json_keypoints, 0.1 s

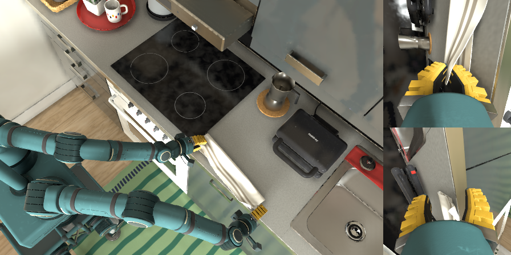R 572 -719 926, 81 -7 -59, -59 5 -81, 61. L 641 -361 933, 87 -32 -38, -36 12 -93, 0. Camera 170 -710 2226, 34 30 -89, 71 -71 3
{"right": {"points": [475.5, -710.7, 997.0, 595.9, -721.3, 959.1, 548.3, -717.4, 893.6]}, "left": {"points": [536.7, -323.4, 978.0, 637.5, -360.2, 923.3, 644.8, -362.7, 942.2]}}

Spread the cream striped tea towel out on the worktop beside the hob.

{"right": {"points": [475.5, -710.7, 997.0, 595.5, -721.3, 958.6, 548.7, -717.4, 894.1]}, "left": {"points": [536.6, -323.6, 978.0, 637.4, -360.4, 923.5, 644.6, -362.9, 942.0]}}
